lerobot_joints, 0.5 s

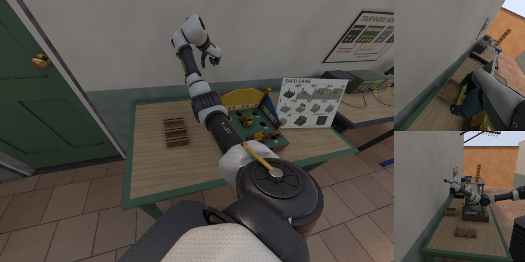R joints 72 32 51 -30 -99 79, 541 -644 297, 20 -20 -96, -37 -92 11, 29, tips 15 16 125, 15 77 125, 6 43 74, -10 40 66, -21 39 59. Torso joints 269. Base. Head -46 46. Camera 96 -63 603, 41 -50 -76, -71 -70 7
{"j1.pos": 71.9, "j2.pos": 31.5, "j3.pos": 51.0, "j4.pos": -29.9, "j5.pos": -99.0, "j6.pos": 78.6, "grip.pos": 30, "thumb_x.pos": 15.1, "thumb_y.pos": 16.5, "thumb_z.pos": 124.8, "index_x.pos": 14.8, "index_y.pos": 77.0, "index_z.pos": 125.3, "middle_x.pos": 6.4, "middle_y.pos": 43.3, "middle_z.pos": 73.9, "ring_x.pos": -9.7, "ring_y.pos": 40.0, "ring_z.pos": 65.9, "little_x.pos": -21.1, "little_y.pos": 39.0, "little_z.pos": 59.4, "t1.pos": 269.0, "forward.pos": 0.0, "left.pos": 0.0, "turn_left.pos": 0.0, "pan.pos": -45.8, "tilt.pos": 45.9}

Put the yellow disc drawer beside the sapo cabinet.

{"j1.pos": 72.6, "j2.pos": 33.0, "j3.pos": 56.0, "j4.pos": -28.2, "j5.pos": -101.7, "j6.pos": 77.2, "grip.pos": 30, "thumb_x.pos": 15.2, "thumb_y.pos": 16.5, "thumb_z.pos": 124.8, "index_x.pos": 14.7, "index_y.pos": 77.6, "index_z.pos": 125.3, "middle_x.pos": 5.7, "middle_y.pos": 43.2, "middle_z.pos": 73.7, "ring_x.pos": -9.8, "ring_y.pos": 40.0, "ring_z.pos": 65.9, "little_x.pos": -21.3, "little_y.pos": 39.4, "little_z.pos": 59.0, "t1.pos": 221.4, "forward.pos": 0.0, "left.pos": 0.1, "turn_left.pos": 0.0, "pan.pos": -45.8, "tilt.pos": 45.9}
